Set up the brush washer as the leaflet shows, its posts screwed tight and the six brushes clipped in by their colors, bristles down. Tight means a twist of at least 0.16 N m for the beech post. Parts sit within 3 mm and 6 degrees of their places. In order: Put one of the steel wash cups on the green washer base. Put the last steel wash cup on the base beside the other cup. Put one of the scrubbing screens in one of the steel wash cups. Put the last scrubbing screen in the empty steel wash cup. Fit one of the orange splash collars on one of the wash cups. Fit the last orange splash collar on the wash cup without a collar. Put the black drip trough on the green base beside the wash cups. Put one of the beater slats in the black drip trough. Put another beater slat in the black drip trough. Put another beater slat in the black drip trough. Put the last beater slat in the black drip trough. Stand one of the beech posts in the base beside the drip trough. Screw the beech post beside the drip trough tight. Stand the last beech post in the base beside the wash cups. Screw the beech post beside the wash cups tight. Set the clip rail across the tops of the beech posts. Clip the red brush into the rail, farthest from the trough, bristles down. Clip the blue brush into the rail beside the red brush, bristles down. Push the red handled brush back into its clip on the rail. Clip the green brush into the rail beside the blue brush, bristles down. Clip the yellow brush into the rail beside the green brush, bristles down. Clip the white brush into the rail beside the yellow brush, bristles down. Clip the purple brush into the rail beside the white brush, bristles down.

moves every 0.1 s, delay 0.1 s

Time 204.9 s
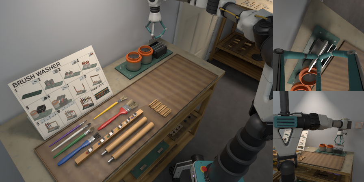C546 R531691550508599486570485430003t500490667i505504667m494504667e606610515

R499509498
hold
hold
hold
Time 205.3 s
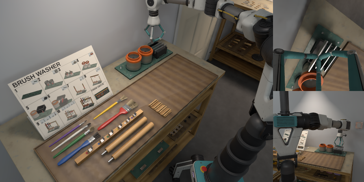C546 R530696550508599487570485430003t500490667i505504667m494504667e604612514

hold
hold
hold
R502497498
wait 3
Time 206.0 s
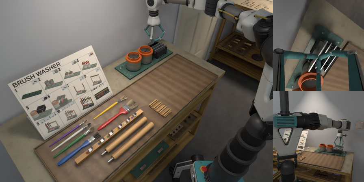C546 R530696550508599487570485430003t500490667i505504667m494504667e604612514

hold
R502499498500499499500
R502500497500499497500
R502502496500498496500
R502504496501498496500
R502505497
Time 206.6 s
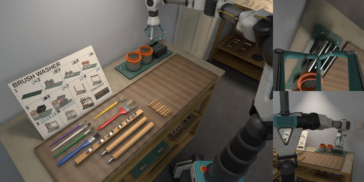C546 R530696550510599487570484431003t500490667i505504667m494504667e603612514

R502505498
R502504499
hold
hold
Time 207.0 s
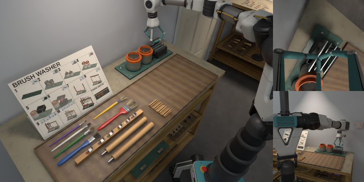C546 R531698549512598488571483431003t500490667i505504667m494504667e602613513

hold
hold
R501499498
R501500498
R501501498
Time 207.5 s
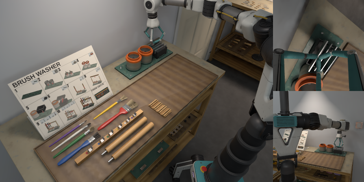C546 R531699549512598488571483431003t500490667i505504667m494504667e602613513

R501502499
R502502499
R502501499
R502500499
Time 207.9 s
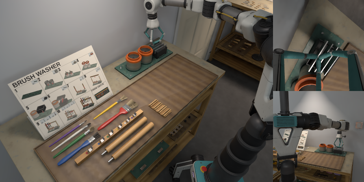C546 R531700550512598488571483431003t500490667i505504667m494504667e601614513

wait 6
R502499498
hold
hold
hold
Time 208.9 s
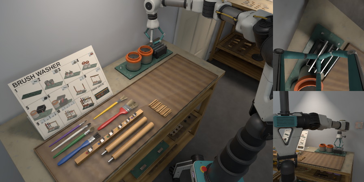C546 R531701550512598488571483431003t500490667i505504667m494504667e601614513

R501499498
hold
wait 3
Rt500501499i500499500m500499499
Rt500500499i502500500m498500500
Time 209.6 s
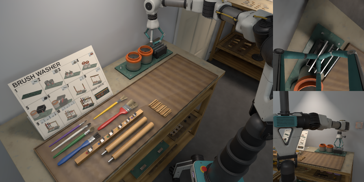C546 R531701550512598488571483431003t500490667i505504667m494504667e601614513

Rt500499500i504502501m496502500
Rt500498501i505502501
Rt500498501
Rt500499500
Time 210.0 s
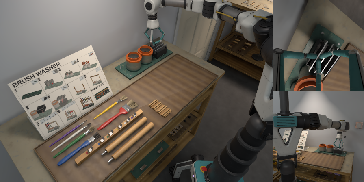C546 R531701550512598488571483431009t500488668i509506668m490506667e601614513

R502497498
R502495499
R502490499
R501484500
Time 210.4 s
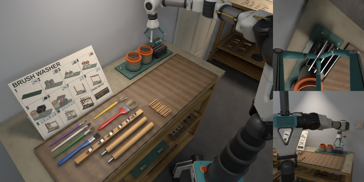C546 R531701550512598488571483431010t500488668i510506668m490506667e602614513

R501478500
R501475499
R501478499
hold
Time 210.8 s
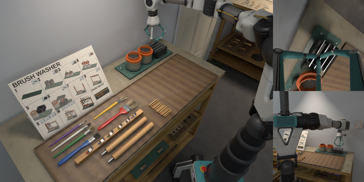C546 R531694550512598488571483431010t500488668i510506668m490506667e602612514

hold
R501497498
hold
hold
R502488497e497504500
